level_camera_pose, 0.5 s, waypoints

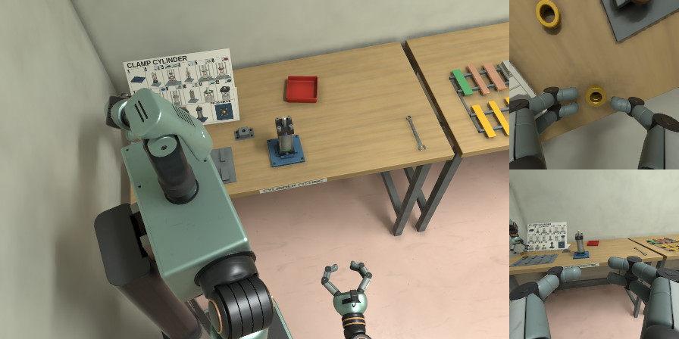R 143 1235 470, -5 3 100, 100 0 5, 34, tips 0 -26 129, 12 25 131, -12 25 131. L -585 1442 1075, 0 100 0, -37 0 -93, 41, tips 0 30 129, 12 -28 131, -12 -28 131. Base. Camera 2317, -7 84 54, 100 9 0
R536809367495503600600500505034t500500500i500500500m500500500 L354861519500600500463500407041t500500500i500500500m500500500 B500500500

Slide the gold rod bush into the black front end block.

L354861519500600500463500407040
